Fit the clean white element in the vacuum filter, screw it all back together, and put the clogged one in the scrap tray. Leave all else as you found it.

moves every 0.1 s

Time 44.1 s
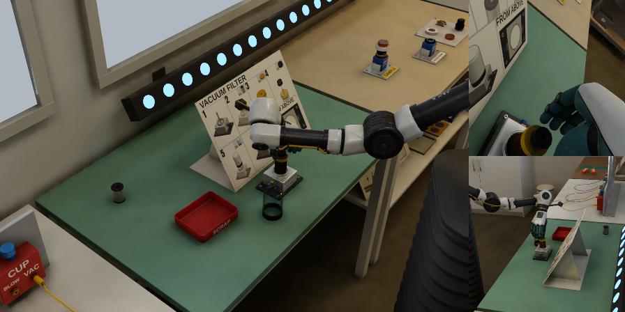C538 R536758582500600500568500573040t515520625i521574626m504574625r488575621l472577609e595710537

hold
hold
R501498499
Rt500507500i500493500m500494500r500495500l501494500
Rt500513500i500487500m500488500r500488500l501488500
Rm500488500l500488500
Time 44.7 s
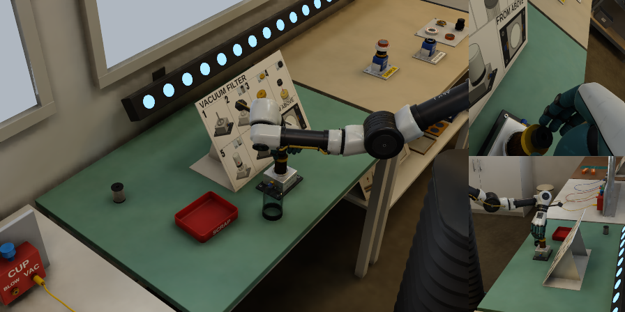C538 R536758582500600500568500573029t515525625i521568626m504569625r488570621l473571609e595710537

Rt501505499i500497499m500499500l500493500
Rt501508497i499496498m500502499l500498500
Rt502516494i499492496m500500498
R501498499500496500500t501513496i499493498m500499499
R501498499500479501500i500491498m500497500r500498500l500499500
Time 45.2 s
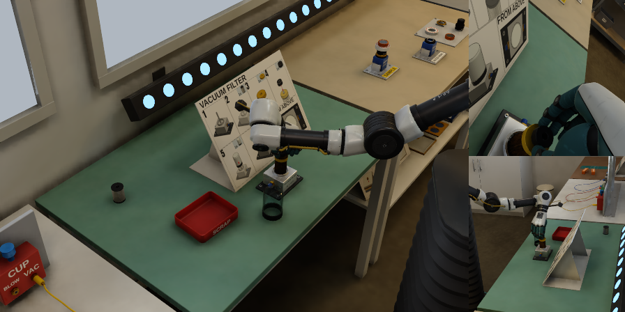C538 R536759582500600500566500575020t515531624i521567625m504566624r488563621l473565609e596711537

R502498500500461501500i500490498
R502498499500448501500
R501498499501442500500t501515495i499489497m500497499
R501498499501439500500t502517495i499488497
R502498500501438500500t502518494
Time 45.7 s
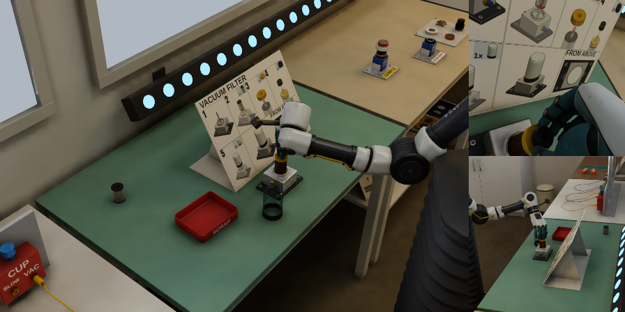C538 R537759582500600499484501599019t515531624i521566625m504564625r488561621l472564609e615729532

R502498500500438501500t502519494i499486496m501496498r500499500l500498500
R501498500500438501500
R501498500500439500500
R500498500500441500500
R500498499499442500500
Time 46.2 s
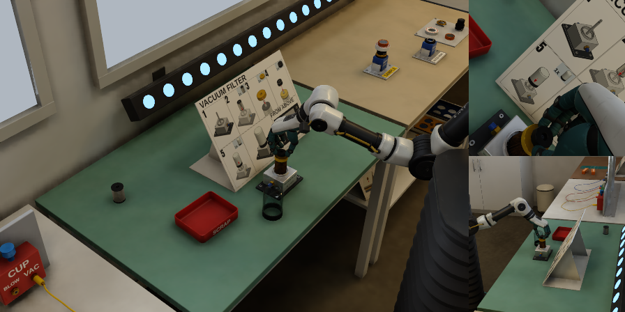C538 R537759582501600501405500532019t515531624i521566626m504564624r488560621l472562609e631735548

R500498499499443500500
R500498499499443500500
R500498499499443500500
R500498499499443499500
R500498499499445499500
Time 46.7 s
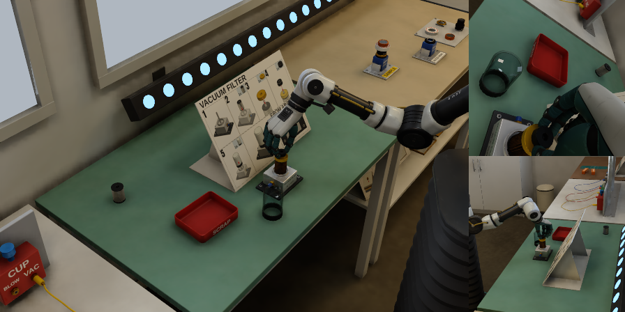C538 R537759583500600501423501436019t515531624i521566626m504564624r488560621l472562609e625724568

R500498499499446500500
R500498499499452500500
R501498499500458500500
R501498498500466500500t500512497i500491498m500498500
R501497498500479500500t500502500i500498500m500499500
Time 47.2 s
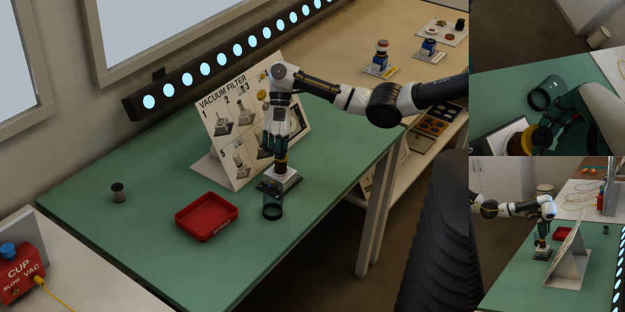C538 R536758583499600500493500400019t515531624i521566626m504564624r488560621l472562609e602706567

R502498498500496500500t500498500i500502500m500502500r500502500l500502500
R502498499501517500500t500497500i500504500m500504500r500504500l500504500
R502498499501531500500t500494499i500506499m500507500r500510500l500510500
R502498499500539500500t500494500r500510500l500511500
R502499499500547500500i500502500m500503501l500508500
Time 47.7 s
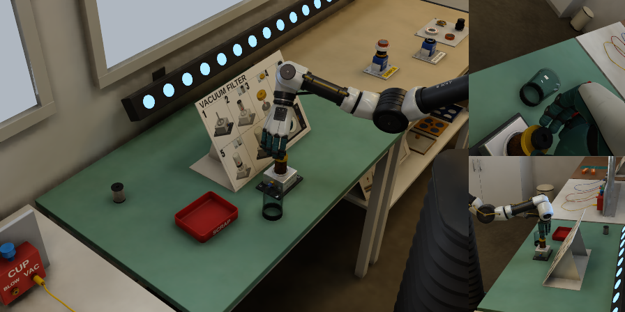C538 R537758582500600500464500407031t515524624i521572625m504570624r488568621l472570609e612715569

R502499499500553500500m500501501
R501499498500556500500
R501498497500556501500i500499500
R500498497500557501500
R500498498500557501500
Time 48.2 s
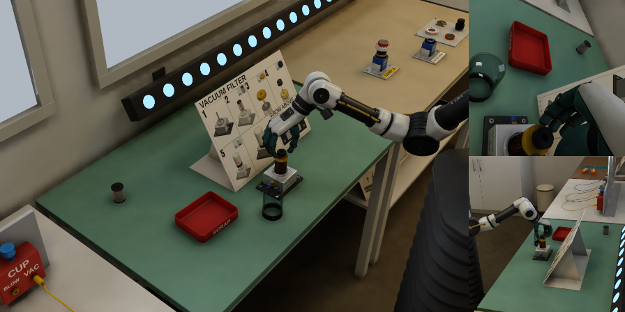C538 R537758582500600500403500478034t515522624i521571625m504571625r488572621l472574609e631731562

R500499498500557500500
R501500498501558499500
R500499498501559499500
R499499499501561499500
R499499499501563499500
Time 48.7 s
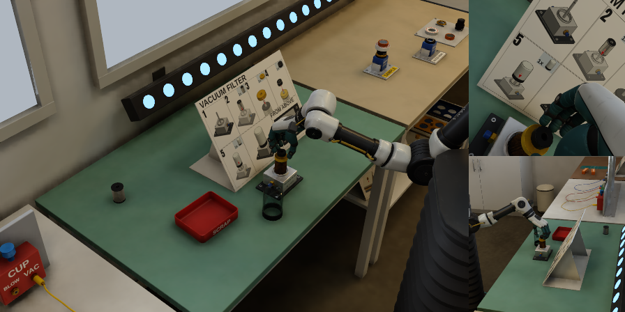C538 R537758582499600498432501573034t515522624i521571625m504571625r488572621l472574609e625734538

R499499498501562499500
R499498498501561499500
R499498498501560498500
R500497499501558498500
R500497499500555499500
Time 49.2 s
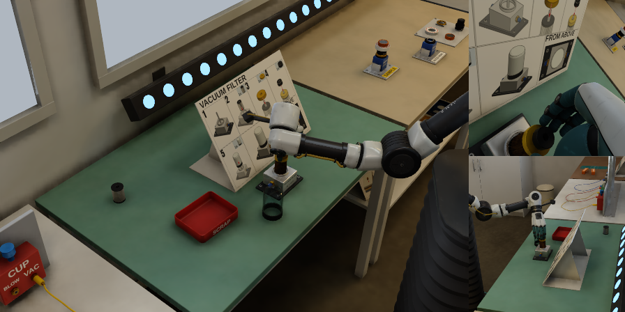C538 R536759582499600499533501594034t515522624i521571625m504571625r488572621l472574609e605721534

R501496499500542499500t500511500i500495500m500495500r500490500l500490500
R502496499500523499500
R502497499500509499500t500505500i500495500m500495500r500496500l500495500
Rt500501500i500494500m500495500r500497500l500497500
Ri500499500m499500500r500498500l500498500
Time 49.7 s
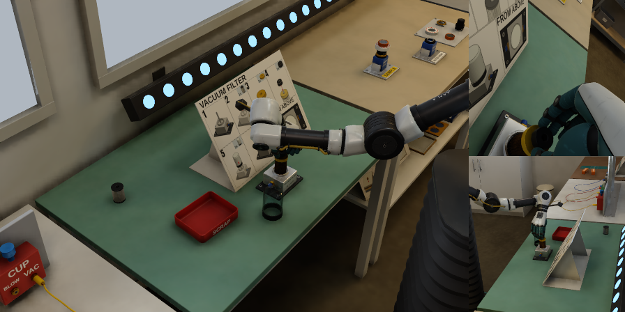C538 R536758582500600500568500574022t515528625i521567626m504565625r488564621l472566609e595711537

R501498499500500500500t501510497i500496498m500499499
Rt502518494i500492497m500498498
R501499498500489500500t502521493i499490497m500496498
R501498499500469500500t502518494
R502498499500453501500t501514496i499491498m500497499
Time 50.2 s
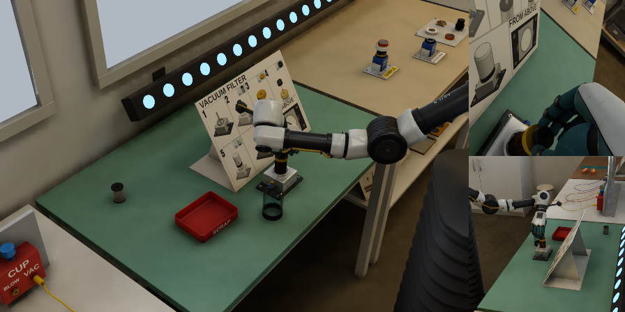C538 R536758582500600499553501585019t515532624i521567625m504565624r488561621l472563609e599715535

R502498499501444501500t501515495i500490497
R502498499501441500500
R502498500501439500500
R502498500500437500500
R501498500500437501500
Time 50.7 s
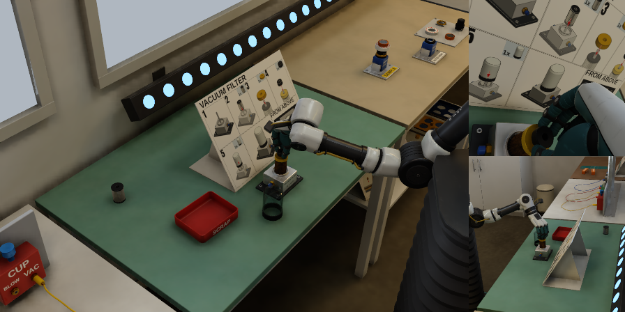C538 R537758582501600499453501588019t516531624i521566625m504564624r488561621l472563609e621732534

R501498500500438501500
R501498500500440501500
R500498500500441501500
R500498500499442500500t499514496
R500498500499442500500
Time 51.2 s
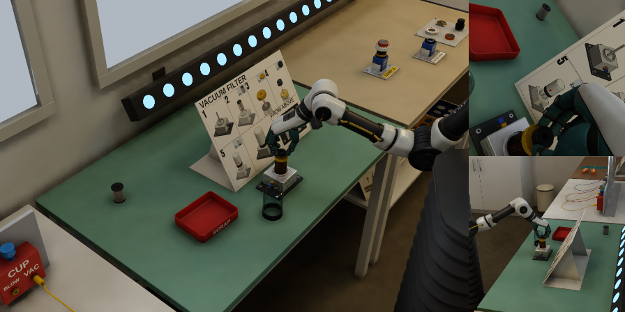C538 R537758582500600501400500501019t516532624i521567625m504564624r488561621l472563609e632733556

R500498499499444500500
R499498499499443500500
R499498500498443500500
R499498500498445500500
R499498499499449499500
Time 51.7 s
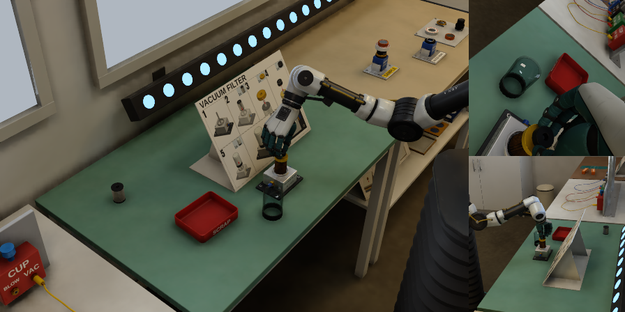C538 R537758583499600501445500416019t515532624i521566625m504565624r488561621l472563609e618719569

R500498498499455499500
R500498498499461499500t500512496i499491498
R500497498499472500500t500505499i500496500m500499500
R501497498500487500500t500499500i500501500m500501500r500501500l500501500
R501498498500507499500t499497500i500503500m500503500r500503500l500503500
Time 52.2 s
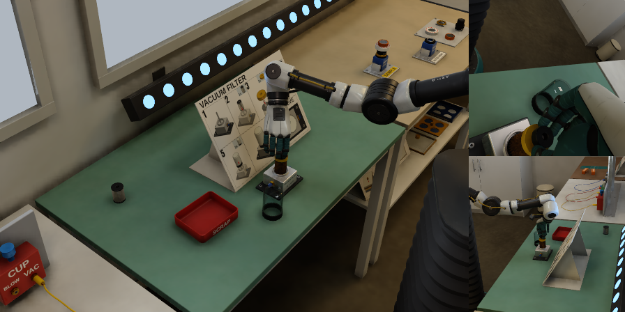C538 R537758583499600500500500400020t516531624i521567626m504565625r488561621l472563609e600704567

R502498498500525499500t499496500i500505500m500505500r500505500l500505500
R502498498500537500500t499493500i500506500r500509500l500510500
R503498498500546500500t500493500i500503500m500504501r500508500
R502498498499551500500t500496500i500499500
R501498498499555500500
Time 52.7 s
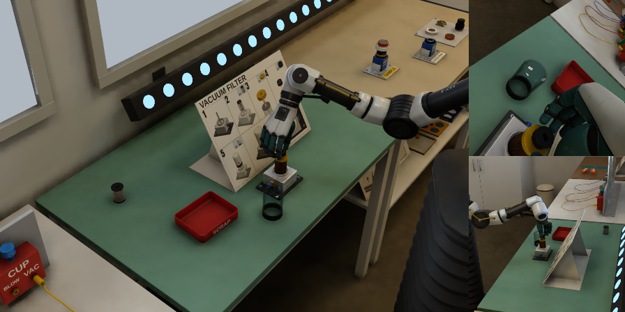C538 R537758583501600500439501421034t515523624i521573625m504571625r488571621l472574609e620721569

R501498498500556501500
R500498497500557501500
R500499497500557500500
R500499498500557500500
R500499498501557500500
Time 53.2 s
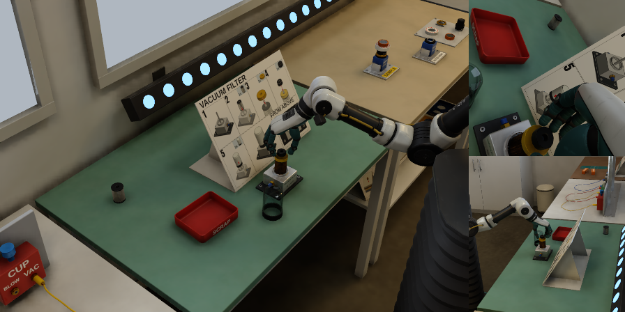C538 R537758582500600499401500510033t515523624i521571626m504571625r488572621l472574609e632734555

R500499498501558500500
R500499498501559499500
R499499498501561498500
R499498498501562498500
R499498498501563499500
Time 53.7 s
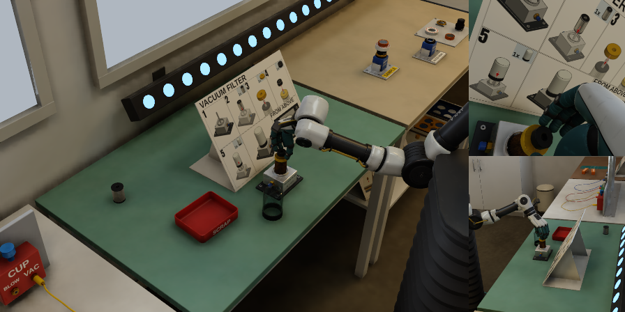C538 R537758582499600499461501592033t515523624i521571626m504571625r488572621l472574609e620732534

R499498499501562499500
R499498499501559499500
R499497498500556499500
R500497498500550499500t500505500i500494500m500495500r500493500l500493500
R501496499500531498500r500490500l500490500
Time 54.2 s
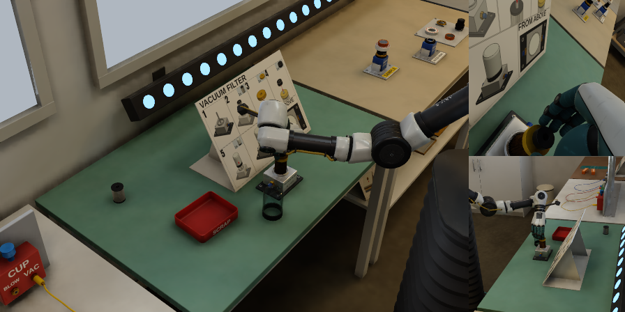C538 R536758582499600500558501581032t515523624i521570626m504570625r488571621l472573609e598714536

R502497499500513499500t500505500i500494500m500495500r500495500l500495500
R502498499500504500500t500504500i499499500m500495500r500496500l501495500
Rt500503500m500495500r500498500
Rt500499500i499497499m500499500r500495500l500495500
Rt501506498i500493498m501499499
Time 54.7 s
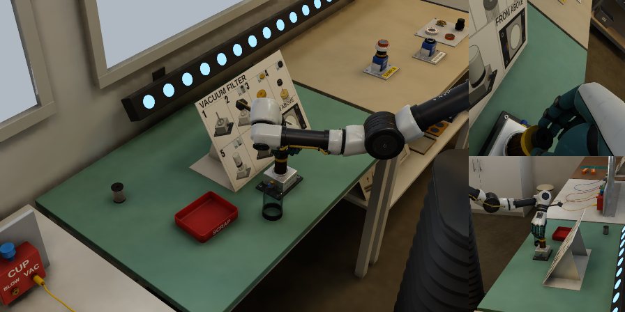C538 R537758582500600500568500573022t515528624i521567626m503564626r488562621l473563610e595711537

Rt501512496i500490497m501498498
Rt502515496i500489497m500496498
R500497498500487500500t501510498i500492498m500497499
R501497498500467500500
R501498498500451500500i499491498
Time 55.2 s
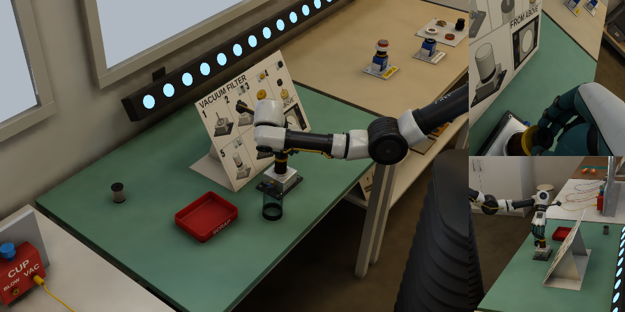C538 R536758582500600499551500586020t515530624i522566626m504564625r488559621l472561610e600716535

R502498498500444500500
R502498499500441500500t500511497i499490498
R502498499500439501500t500513496i499488496m500496498
R502498499501437501500
R502498499501437501500
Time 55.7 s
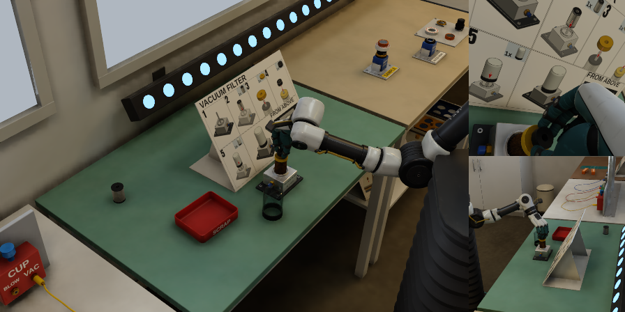C538 R537758582500600499450500587019t516530624i521566626m504563625r488559621l472561610e622732534

R501498499500439500500i500488497
R501498500500442500500t499513496
R501498500500444500500
R501498499499444500500
R501498499499444500500
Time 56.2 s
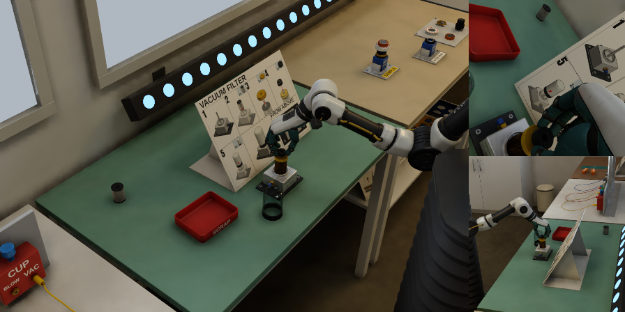C538 R537758582500600501400500501019t516530624i522565626m503564625r488559621l472561610e632733556

R501498500499444500500
R500498500499443499500
R500498500499444499500
R500498500498445499500
R500497500498449499500
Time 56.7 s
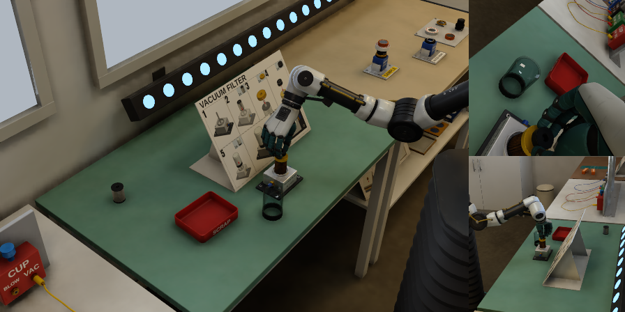C538 R537758582500600501445501417019t515530624i522565626m504563624r488559621l472561610e618719569

R500497500499454499500
R501498499500459500500t500511497i499491498m501498500
R501497499500472500500t499504499i500496499m500499500
Rt499499500i500501500m500501500r500501500l500501500
R502498499500509499500t499497500i500503500m499503500r500503500l500503500
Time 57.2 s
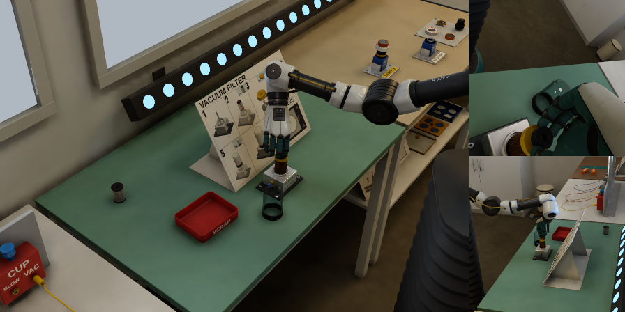C538 R536758583499600500500500400021t516529624i522566626m504564625r488559621l472562610e600705566

R502498499500527499500t499495500i500504500m500505500r500506500l500506500
R503498499499538499500t499493500i499506499m500506500r500511500l500510500
R503498499499546500500t500495500i499504499r500510500l500510500
R502498498500551500500i499502499m500503500
R501498497500555500500i500499500
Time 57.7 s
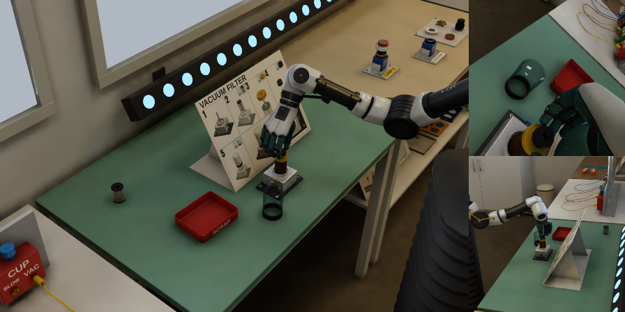C538 R537758583501600500437501422034t515523624i521572625m504570625r488571621l472573610e620721569

R500498497500556501500
R501499497500557501500
R501498498500556500500
R500498498500557500500
R500499498501557500500
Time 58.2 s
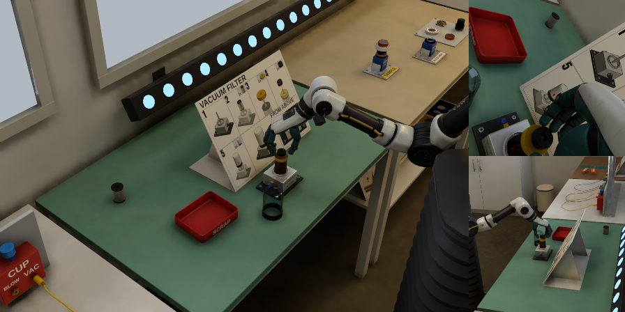C538 R537758582500600499401500513034t515522624i521571625m503571625r488572621l472574610e632734554

R500499498501557500500
R500499498501560499500
R499499498501562499500
R499499498501563499500
R499499498500562499500
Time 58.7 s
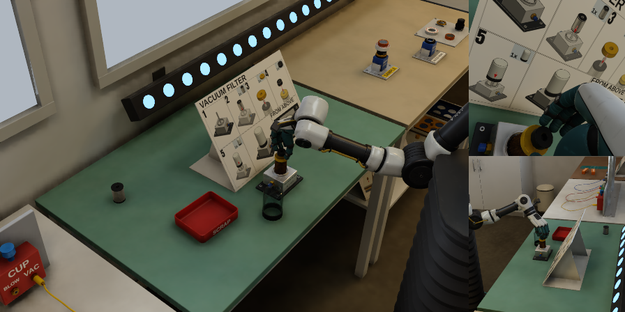C538 R537758582499600499463500593034t515522624i521571625m503571625r488572621l472574610e620732533

R499498499500562498500
R499498499500560498500
R500497499501555498500
R501496499501547499500t500507500i500492500m501492500r500492500l500492500
R501496499500529499500t500502500i500499500m501500500r500494500l500494500
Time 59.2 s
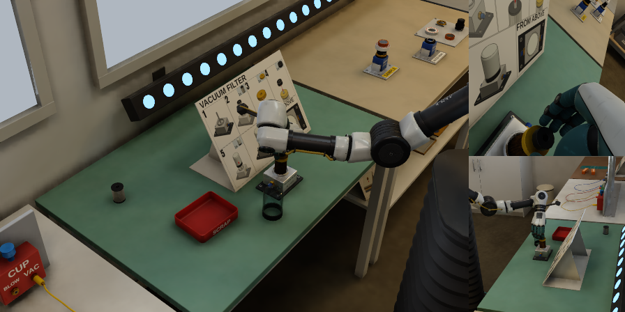C538 R536758582499600500559500581032t515523624i521570625m504570625r488571621l472573610e598714536

R501497498500513499500t499500500i500499500m500499500r500498500l501498500
Rt500503500i500499500m500496500r500495500l501495500
Rt500503500i500499500m500496500
Ri499500500m500495500
Rt500504500i500501500m499500500
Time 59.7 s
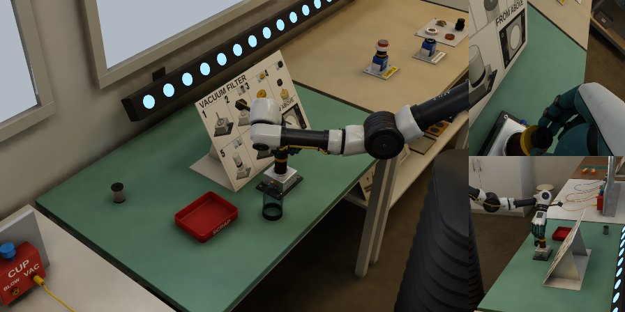C538 R536758582500600500568500574024t515528624i521568626m504565625r488562621l473564610e595710537

hold
Rt500504500
R501499500t500503499i500497499m501498499r500499500l500499500
R501499500t500506498i500495499m501497499
hold
Rt501508498
Rt501510497i500495499m500497499
Rt502511497
R501498499500486501500t502512497i499494499m500496499
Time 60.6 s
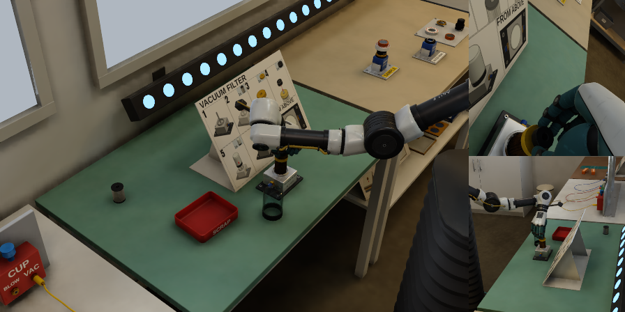C538 R536758582500600500567500575020t515530624i521567625m504564625r488561621l473563610e595710537

R501498499500465501500t502513496i499493498
R501498499500450500500t502515496i499492498m500495499
R501498499500443500500
R501498499500440500500i500491498r500499500l500499500
R501498500501439501500
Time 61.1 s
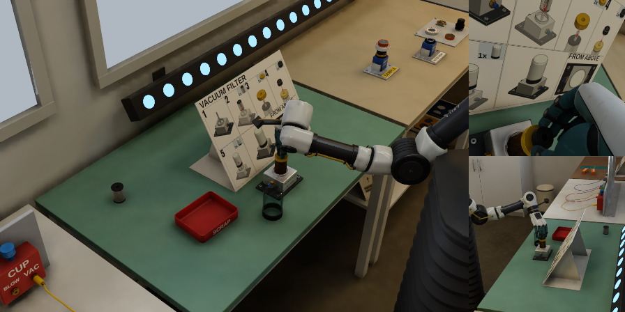C538 R537758582501600499479501598019t516531624i521566625m503563625r488560621l473562610e613728532

R501499500501438501500
R501499500500438501500
R501498500500439500500t500516495i500492498
R500498500500440500500
R500499499500443500500
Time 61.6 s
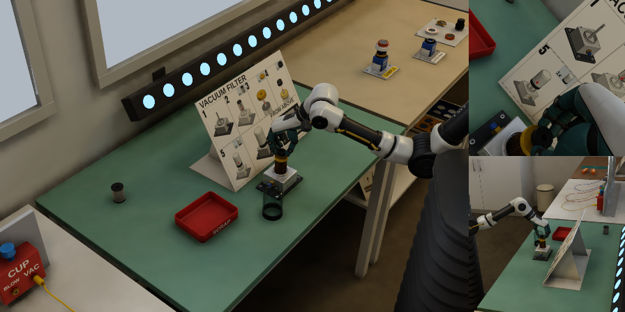C538 R537758582500600501404500528019t516530624i521566625m503563625r488560621l473562610e630735547

R500499499499443500500
R500499499499443500500
R500499500499443500500
R500499499499443499500
R500498499499444499500
